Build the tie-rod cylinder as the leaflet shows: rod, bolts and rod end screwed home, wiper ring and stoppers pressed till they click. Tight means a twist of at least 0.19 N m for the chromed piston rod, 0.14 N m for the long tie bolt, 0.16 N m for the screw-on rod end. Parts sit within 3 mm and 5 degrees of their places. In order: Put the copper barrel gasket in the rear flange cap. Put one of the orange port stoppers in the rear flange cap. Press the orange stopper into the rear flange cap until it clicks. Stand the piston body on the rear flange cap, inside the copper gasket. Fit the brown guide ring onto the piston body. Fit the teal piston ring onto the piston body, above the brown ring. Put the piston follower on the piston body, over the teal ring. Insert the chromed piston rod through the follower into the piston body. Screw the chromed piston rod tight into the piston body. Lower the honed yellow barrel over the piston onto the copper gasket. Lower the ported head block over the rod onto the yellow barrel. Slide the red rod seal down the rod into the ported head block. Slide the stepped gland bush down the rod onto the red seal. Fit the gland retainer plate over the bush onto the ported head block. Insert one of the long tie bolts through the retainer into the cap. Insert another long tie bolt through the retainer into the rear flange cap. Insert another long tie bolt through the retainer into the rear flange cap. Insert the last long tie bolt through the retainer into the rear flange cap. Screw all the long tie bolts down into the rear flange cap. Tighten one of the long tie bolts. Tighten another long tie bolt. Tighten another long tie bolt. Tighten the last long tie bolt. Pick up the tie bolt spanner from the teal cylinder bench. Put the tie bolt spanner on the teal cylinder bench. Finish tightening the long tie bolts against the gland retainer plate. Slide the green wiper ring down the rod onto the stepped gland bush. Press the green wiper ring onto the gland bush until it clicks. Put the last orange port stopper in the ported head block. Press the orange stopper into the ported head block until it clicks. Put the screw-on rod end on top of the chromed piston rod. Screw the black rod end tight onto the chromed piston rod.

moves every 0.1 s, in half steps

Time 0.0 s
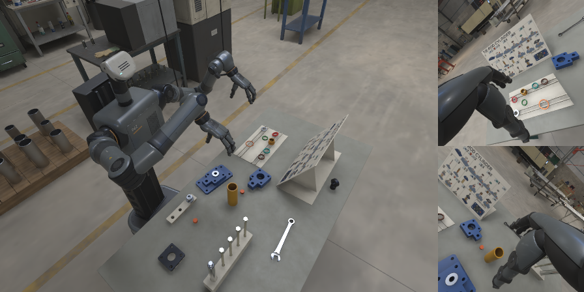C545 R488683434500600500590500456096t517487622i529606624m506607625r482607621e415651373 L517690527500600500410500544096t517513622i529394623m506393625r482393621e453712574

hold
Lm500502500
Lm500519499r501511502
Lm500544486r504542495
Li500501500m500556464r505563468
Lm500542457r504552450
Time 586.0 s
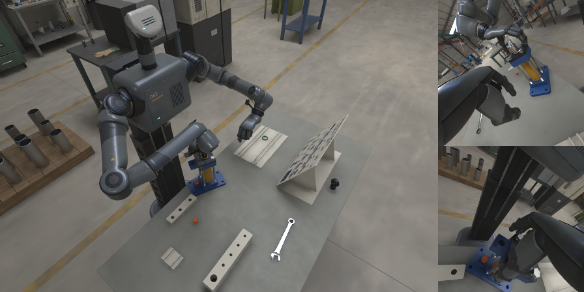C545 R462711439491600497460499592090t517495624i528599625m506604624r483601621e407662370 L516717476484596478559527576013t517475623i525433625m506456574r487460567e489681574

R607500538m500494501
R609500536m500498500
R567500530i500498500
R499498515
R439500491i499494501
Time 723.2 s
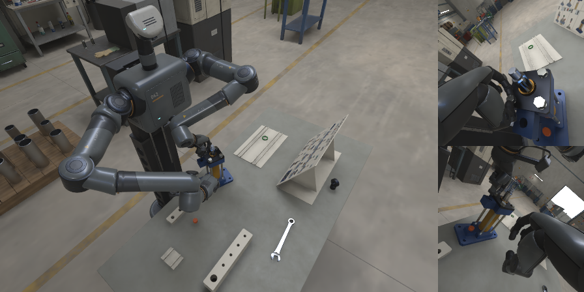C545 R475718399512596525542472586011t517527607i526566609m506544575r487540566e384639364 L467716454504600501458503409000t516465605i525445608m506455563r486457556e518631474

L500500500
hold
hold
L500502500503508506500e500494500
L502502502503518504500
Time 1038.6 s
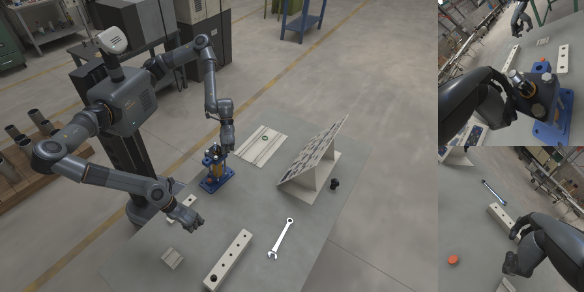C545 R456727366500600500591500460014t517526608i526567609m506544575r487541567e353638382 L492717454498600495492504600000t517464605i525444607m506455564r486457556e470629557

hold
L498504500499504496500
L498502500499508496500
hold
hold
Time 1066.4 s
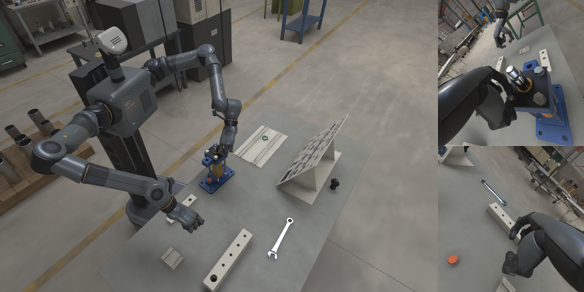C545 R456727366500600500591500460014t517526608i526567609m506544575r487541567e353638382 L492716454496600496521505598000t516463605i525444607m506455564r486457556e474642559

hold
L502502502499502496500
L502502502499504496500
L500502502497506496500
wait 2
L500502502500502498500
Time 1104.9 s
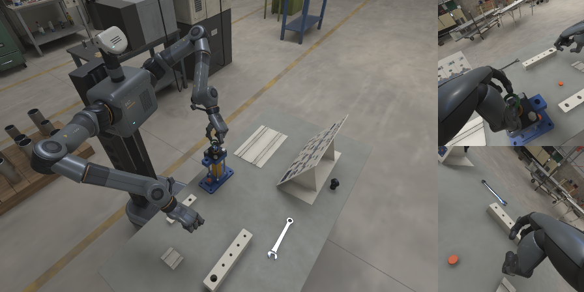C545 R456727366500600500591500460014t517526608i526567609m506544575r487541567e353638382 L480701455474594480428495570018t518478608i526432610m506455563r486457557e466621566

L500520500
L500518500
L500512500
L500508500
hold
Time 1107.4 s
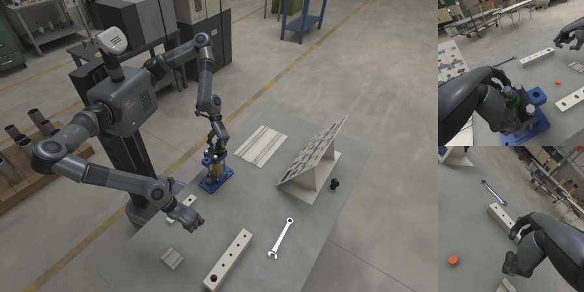C545 R456727366500600500591500460014t517526608i526567609m506544575r487541567e353638382 L480712455467591474429494570020t518479608i526428610m506456574r487460564e469630567

L500490498m500500502r500500502
Li500500499
Lm500500499
L500500502
hold
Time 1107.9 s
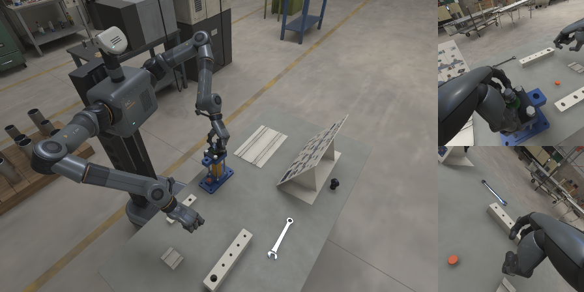C545 R456727366500600500591500460014t517526608i526567609m506544575r487541567e353638382 L480710455467591475429493570020t518479608i526428609m506456575r487460566e468628567

Lt500497500i500502500
Lt500495500i500505500
hold
Lt500498499i500502499m500500499
Lt500501500i500501500m500500499
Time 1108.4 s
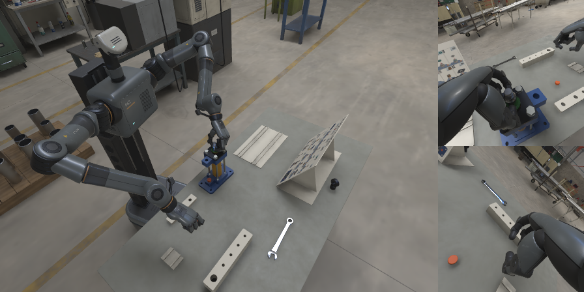C545 R456727366500600500591500460014t517526608i526567609m506544575r487541567e353638382 L480710455466591475429493570014t518475607i526433608m506456574r487460566e468628567

Lt500502500i500501500
Lt500497499i499506499m500500498r500500498
Lt500499500i500501500m500500501r500500501
Lt500495499i500503499m500500499r500500499
Lt499500501i500497501m500500502r500500501
Lm500500501
L500502500
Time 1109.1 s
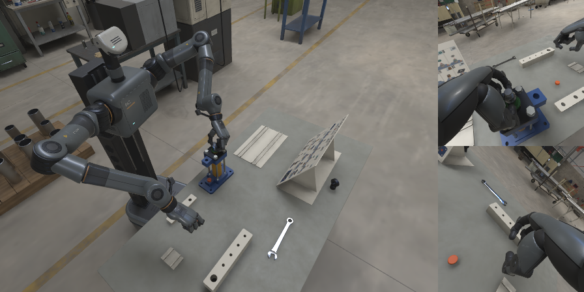C545 R456727366500600500591500460014t517526608i526567609m506544575r487541567e353638382 L480710455466591475429493570012t517473608i526434609m506456575r487460566e468628567

L500504500t500501500
L500506500
L500506500
L500504500
L500504500
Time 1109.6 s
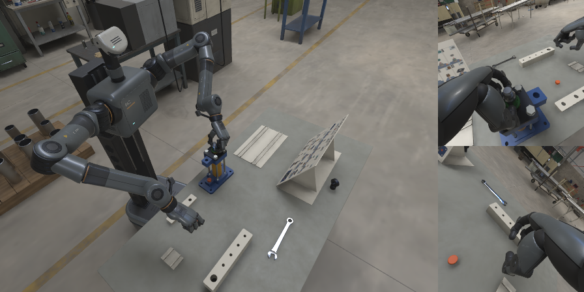C545 R456727366500600500591500460014t517526608i526567609m506544575r487541567e353638382 L480712455466591475429493570013t517474608i526433609m506456575r487460567e469629567

Li500501500
L500504502
hold
hold
hold
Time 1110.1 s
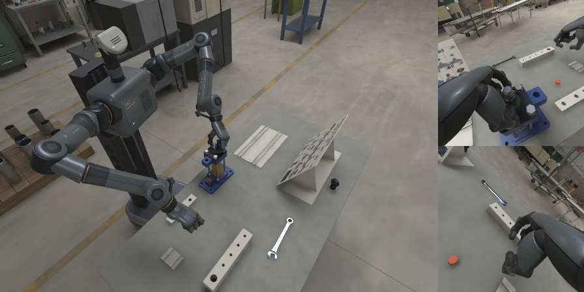C545 R456727366500600500591500460014t517526608i526567609m506544575r487541567e353638382 L480712455467591475429493570013t517474607i526434609m506456575r487460567e469630567

hold
L500498500t500506502i501495500
L500496500t500512501i501489500
L500494500t501512500
L500490500t500506499
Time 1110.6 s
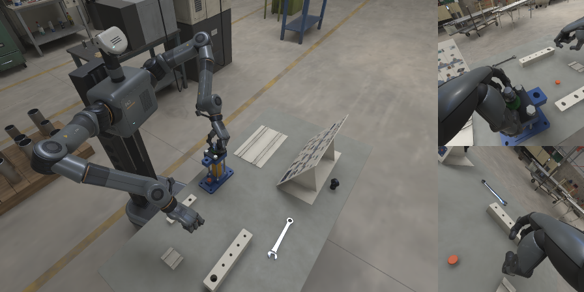C545 R456727366500600500591500460014t517526608i526567609m506544575r487541567e353638382 L480711455466591475429493570028t518485608i527424609m506456575r487460567e469629567

L498476500t500501499
L498460500
L498442500e478454502
L498432500e474448503
R498498500 L500440500
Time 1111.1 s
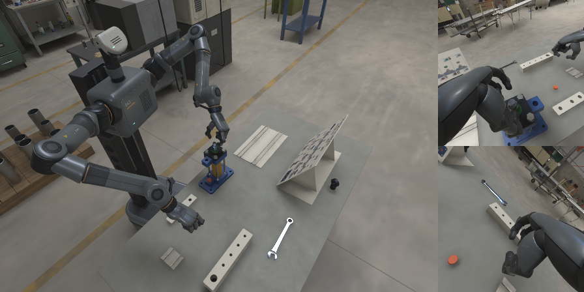C545 R456727366500600500591500460014t517526608i526567609m506544575r487541567e353638382 L480698455467591474429494570029t518485608i527423609m506456575r487460567e465620568

L500458500
L500478500
hold
hold
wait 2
R500500500 Lt500501503i500497505
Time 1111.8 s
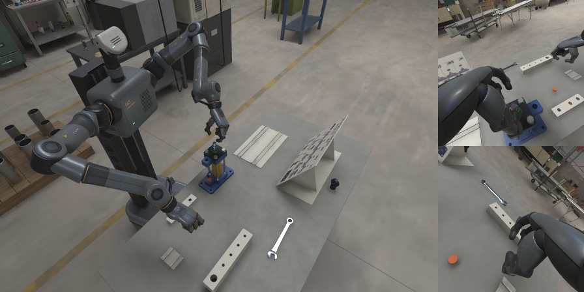C545 R456727366500600500591500460014t517526608i526567609m506544575r487541567e353638382 L480694455467591475429493570029t518485608i527423609m506456575r487460567e463617569

Lt500508511i501488513
Lt499519515i501479515
Lt500525510i502477508
Lt500519504i501486502
Li500494499
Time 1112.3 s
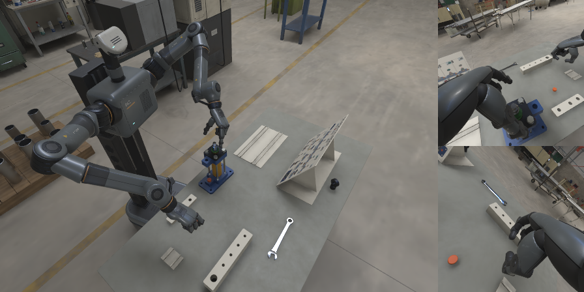C545 R456727366500600500591500460014t517526608i526567609m506544575r487541567e353638382 L480694455467591475429493570068t517510622i529395624m506456575r487460567e463617569

Lt500504500
hold
Lt500501500
hold
hold
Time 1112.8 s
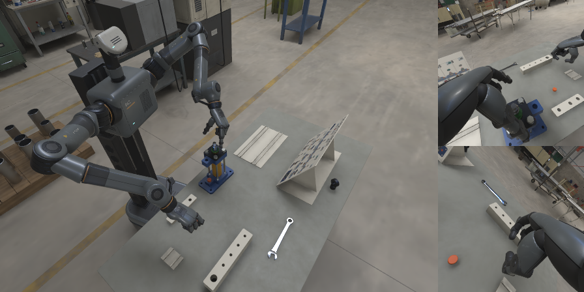C545 R456727366500600500591500460014t517526608i526567609m506544575r487541567e353638382 L480694455467591475429493570070t517512622i529395624m506456575r487460567e463617569

hold
R485500487500492500500 L493484485501502496500t500496501i499509501
R468502470500484500500 L485472466504504491500t500491502i499515502
R452502454500478500500 L474494438506506489500t500486502i499515501e504486436
R440504442500474500500 L465524415504506489500t500485501i499512500e511500410
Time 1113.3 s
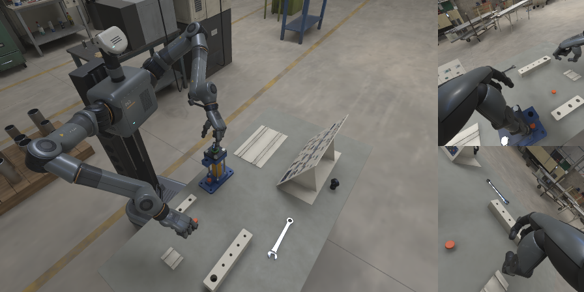C545 R448727359500600500596500472014t517526608i526567609m506544575r487541567e349637382 L476692446472593479431495572052t517502624i527410625m506456575r487460567e463615561

R439506438500472500500 L464542409504506491500t500489500i499511500e513514402
R444506444500472502500 L464544411504504491500t500491500i499511500e510522402
R457502457500476502500 L465542413504504489500t500489500i499512500e504528404
R468500470500480502500 L462542410502506489500t500490500i499511500e497532401
R481500485 L462542410502506489500t500492500i500506500e489534400
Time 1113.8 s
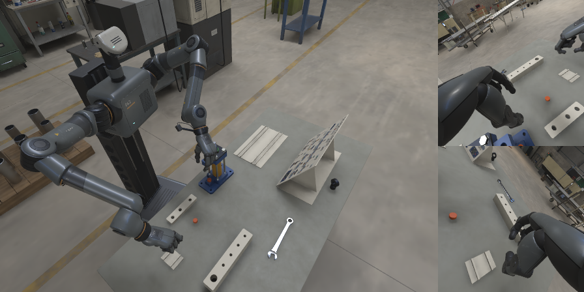C545 R436728346500600500600500492014t517526608i526567609m506544575r487541567e344637383 L467704421479597485435498576027t517485624i526427625m506456575r487460567e465621534

R495500495502496500500 L462544410504504487500t500493500i500504500e479536402
R498500498 L462546408504504487500t500501500e471542402
L464546409502506489500t500498499i500507499m500500499r500500499e463546403
L465556415502506489500i500501500m500500501r500500501
R500500502 L469568426504506487500t500497500i500501500m500500501r500500501
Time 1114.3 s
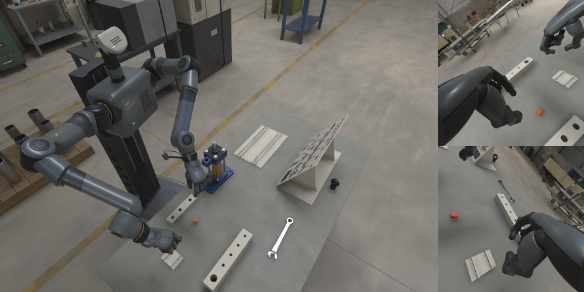C545 R435728346500600501600500493014t517526608i526567609m506544575r487541567e344637383 L457718397488599490439501579020t517481623i525432625m506456575r487460567e456632508

L477582443503506485500t500491499i499505498m500500499r500500499
L484596460503506485500t499496500i500498500m500500499r500500499e461572446
L492602479502506487500r500500499e474582462
Re500500500 L497602493502504487500m500500501r500500501e491600485
L500590500502504489500t500501500e498598498
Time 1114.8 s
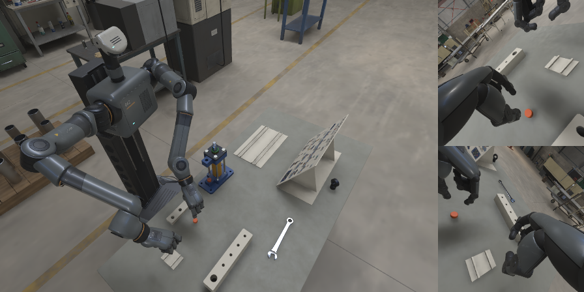C545 R436728346500600501600500493014t517526608i526567609m506544575r487541567e344637383 L455741390499600494443504582017t516477623i526430625m506456575r487460566e449654495

L502566502501504494500e496574501
L502536502499502496500e498544502
hold
L500502502
hold
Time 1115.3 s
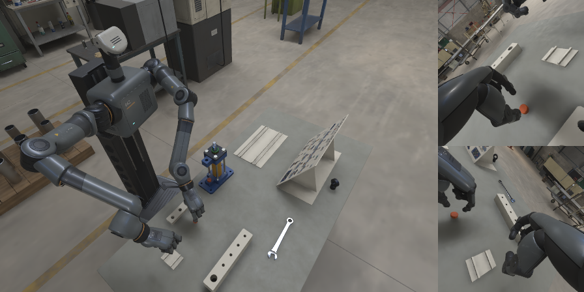C545 R436728346500600501600500493014t517526608i526567609m506544575r487541567e344637383 L455750390502600495445506583018t516477623i526430625m506456575r487460567e448665495

L500502502
L500510502500506500500
L500522502502512500500
L502528502500514500500e501530506
L502528502500514500500e502534510
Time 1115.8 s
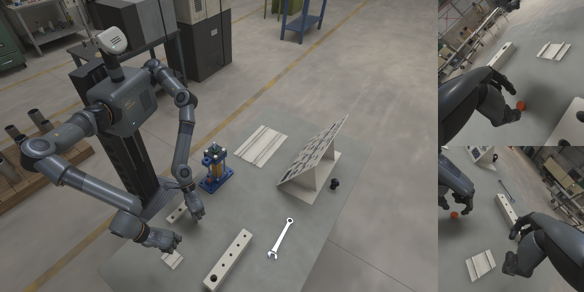C545 R436728346500600501600500493014t517526608i526567609m506544575r487541567e344637383 L455755390501600495452505588018t516477623i526430625m506456575r487460567e448668496

L502526502500510500500e499534506
L500524500e494530503
L500518500e494524503
L498512500e494518503
L500508502e498512502
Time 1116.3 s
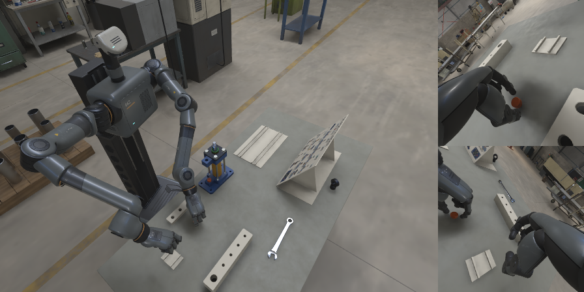C545 R436728346500600501600500493014t517526608i526567609m506544575r487541567e344637383 L455760390501600495455505589018t516477623i526430625m506456575r487460567e447675497

hold
hold
hold
Lt500498500i500502500
L500502500t500495500i499505500e498512502
L500504500e497518505
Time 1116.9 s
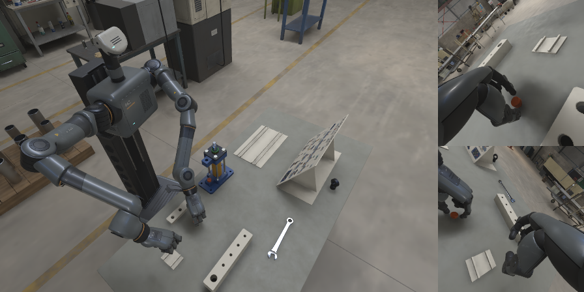C545 R436728346500600501600500493014t517526608i526567609m506544575r487541567e344637383 L455761390501600495455505589015t517476623i525432625m506456575r487460567e447677498

L500504500i499505500e497516505
L500504500t500497500i499505500e498512502
Lt500497500i499505500e498512502
Li499506500
Li500504499m500500499
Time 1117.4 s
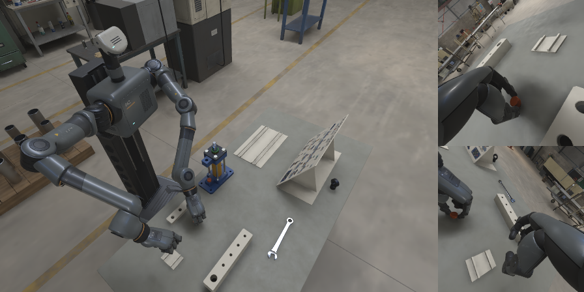C545 R436728346500600501600500493014t517526608i526567609m506544575r487541567e344637383 L455761390501600495455505589008t516472623i525438626m506456575r487460567e446680499

Lt501492498i499509497m500500497r500500497
Lt502485496i499513494
L500496500m500500497r500500497
L500474500t503484496i499514495m500500497r500500497
L500446502500498500500m500500497r500500497
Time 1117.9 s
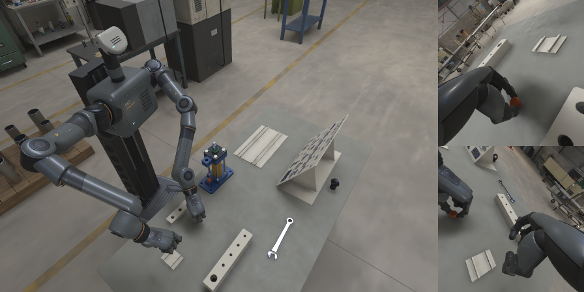C545 R436729346500600501600500493014t517526608i526567609m506544575r487541567e344637383 L455759390501600495455505589004t515470623i525441624m506456571r487460563e448679499

L503422506502496500500m500500497r500500497
L504406511502494500500m500500497r500500497
L506400521500492500500e543434524
L508404533500490500500i499515494m500500497r500499497e543430532
Re498500500 L513410548502490500500
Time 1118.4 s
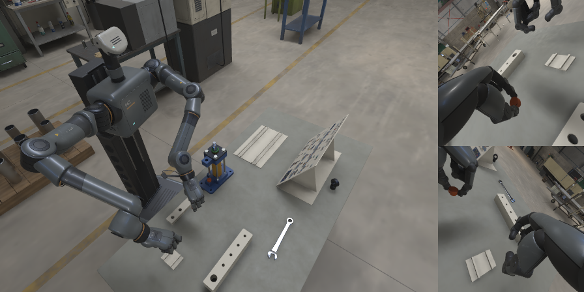C545 R436728346500600501600500493014t517526608i526567609m506544575r487541567e344637383 L456735395502600495450506586005t515470623i525440625m506456567r487459559e458663505

L518418560502490500500m500500497
L522428569502490500500m500499498r500499499
L525436579502490500500
L527448586502492502500e538456578
L527456588502492502500e532460581
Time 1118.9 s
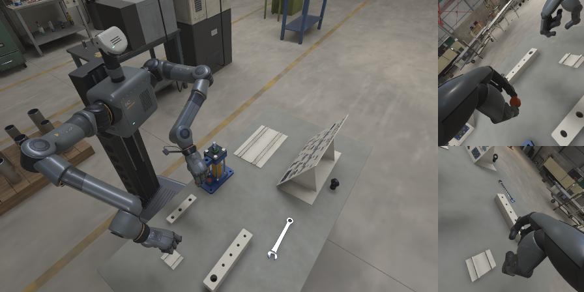C545 R436728346500600501600500493014t517526608i526567609m506544575r487541567e344637383 L462716414503600495442506582006t515470623i525440625m506455564r487458557e470650524

L528460592504492499500e524462579
L528462592504492499500e518466582
L528462592502492500500t506485495m500500499r500499499e513470589
L527468588502492502500e506472584
L521494567504492501500
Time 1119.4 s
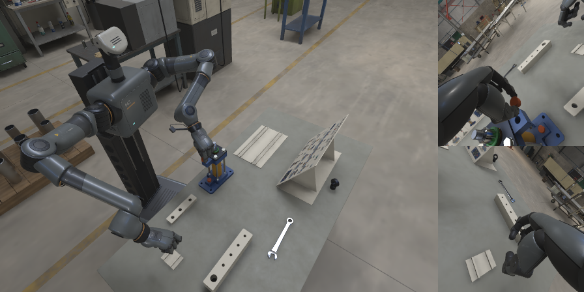C545 R436728346500600501600500493014t517526608i526567609m506544575r487541567e344637383 L469706439504600496436506577007t516471623i525440625m506455563r486457556e474642547

L514518540502494500500
L505520517502496500500
hold
hold
L500500500
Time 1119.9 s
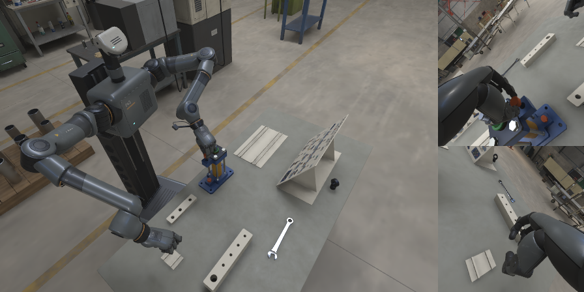C545 R436729346500600501600500493014t517526608i526567609m506544575r487541567e344637383 L471708444504600498434505575007t517471623i525440625m506455563r486457556e474643551

L500502500
L500512500498500502500
L500522500497500505500
L502520500496500503500
L502512502
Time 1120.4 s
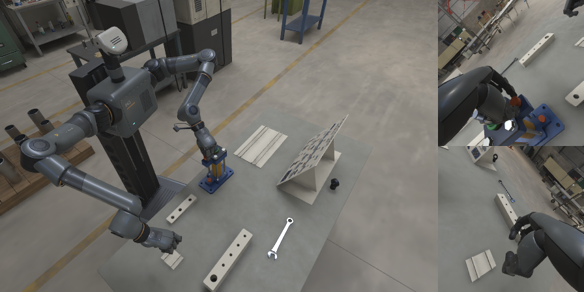C545 R436728346500600501600500493014t517526608i526567609m506544575r487541567e344637383 L471712444503600496434505575007t517471623i525440625m506455563r486457556e475645552

L500506500
L498506500
hold
Lt501487496
hold
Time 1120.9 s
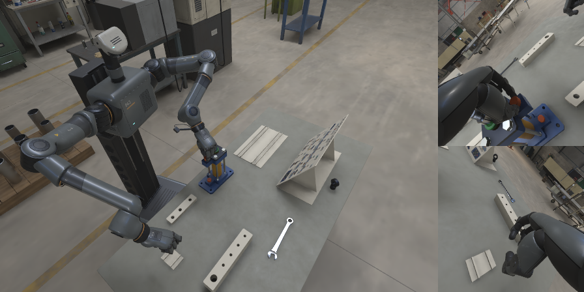C545 R436728346500600501600500493014t517526608i526567609m506544575r487541567e344637383 L471713444503600496434505575002t517468622i524443624m506455563r486457556e475646552

hold
Lt502490497i499510496m500500501r500500501
L500498500t502498500i500501499m500501505r500502504
Lt502508501i501490501m500500506r500504507
L500496500t502511501i501486501m500502508r500502507
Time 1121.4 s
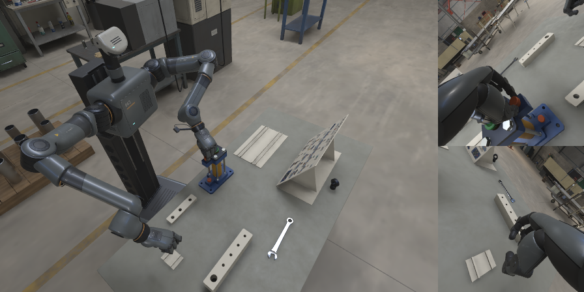C545 R436728346500600501600500493014t517526608i526567609m506544575r487541567e344637383 L471713444503600496434505575005t516469623i525440624m506456567r487459560e475646552

L500496500t501511501i501487501m500501508r500500506
L500494502t500506500i500493500m500500506r500499504
L500486502t500502500i500498500r500500503
L502478498
L506482487i500501500
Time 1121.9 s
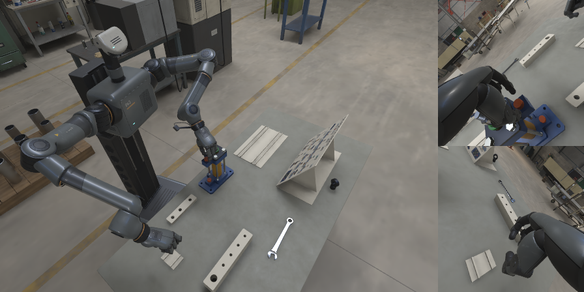C545 R436728346500600501600500493014t517526608i526567609m506544575r487541567e344637383 L471710444503600496434505575020t517479623i526428625m506456575r487460567e475645552

L512492477
L513500475
L508504480
L504506491
L502508500
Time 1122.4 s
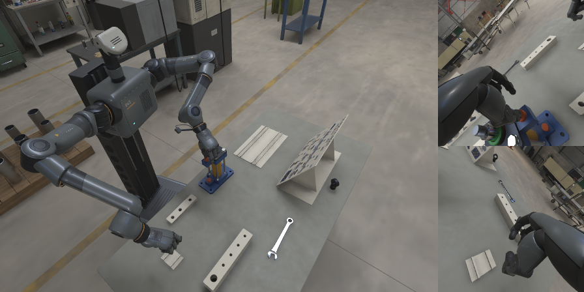C545 R436729346500600501600500493014t517526608i526567609m506544575r487541567e344637383 L473710439503600496434505575020t517479623i526429625m506456575r487460567e475645548

L500508502
L498508500
L500508500
L500508500
Le500496500
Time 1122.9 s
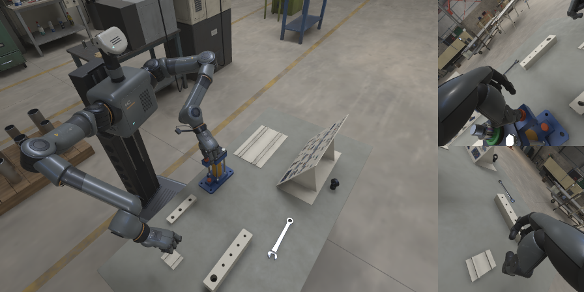C545 R435728346500600501600500493014t517526608i526567609m506544575r487541567e344637383 L473711439503600496434505575020t517479623i526429625m506456575r487460567e475646548

hold
Lt500500501
hold
L502502500
L502482500500498500500
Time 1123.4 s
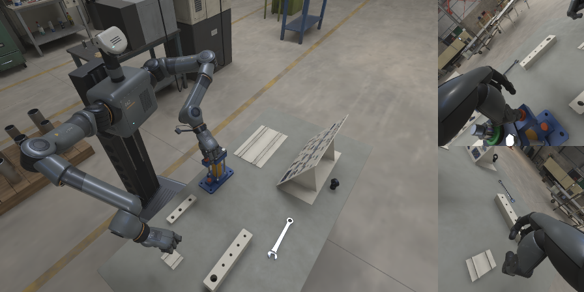C545 R435728346500600501600500493014t517526608i526567609m506544575r487541567e344637383 L473711439502600496434504575019t517478624i526429625m506456575r487460567e475645547

L502456502498496500500
L507426513500490500500
L513414526502482500500e492452520
L527424546502476502500e491456536
L541444565502476502500e488462555
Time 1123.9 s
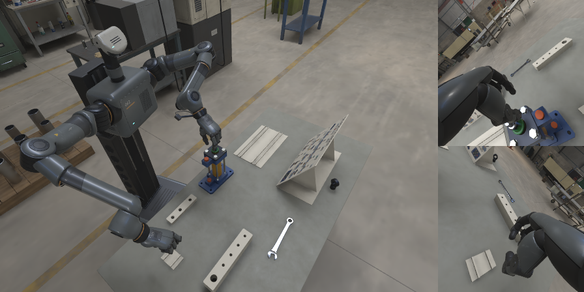C545 R435728346500600501600500493014t517526608i526567609m506544575r487541567e344637383 L477693444502600497425504566020t517479624i526429625m506456575r487460567e473636553

L549464576500478502500
L553478581500480502500
L553486585502482502500
L551488586502482502500
L551488584502480502500e476490566
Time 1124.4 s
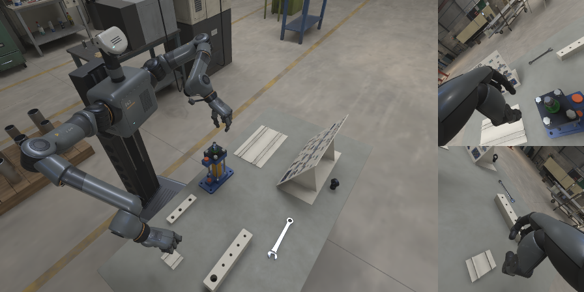C545 R436728346500600501600500493014t517526608i526567609m506544575r487541567e344637383 L490687467501600497414502551020t517479624i526429625m506456575r487460567e469633573

L553486583504480501500
L553486583502482502500
L553488583502482502500
L551486584502480502500
L551486582502482500500
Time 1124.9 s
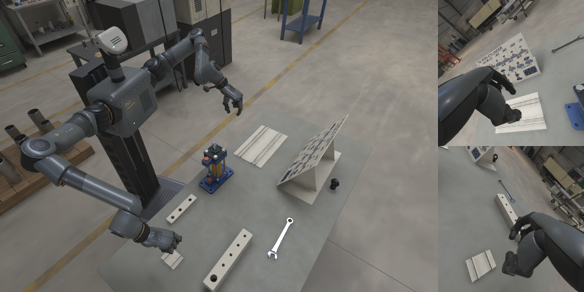C545 R436728346500600501600500493014t517526608i526567609m506544575r487541567e344637383 L506683492500600499405500532020t517479624i526429625m506456575r487460567e461632589

L539490566502486500500
L527494546502488502500e482494524
L515496524e491492508
hold
hold
